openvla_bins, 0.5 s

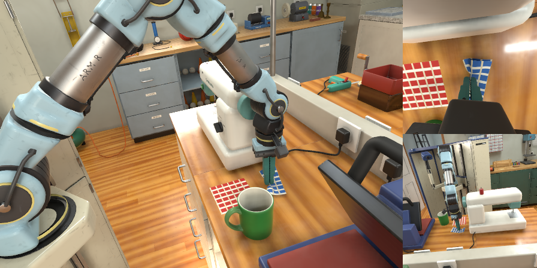R 195 132 744, 13 86 50, 99 -14 -2, 2. Camera 525, -13 -86 -50

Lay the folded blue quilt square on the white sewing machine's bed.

120 111 116 126 112 119 0
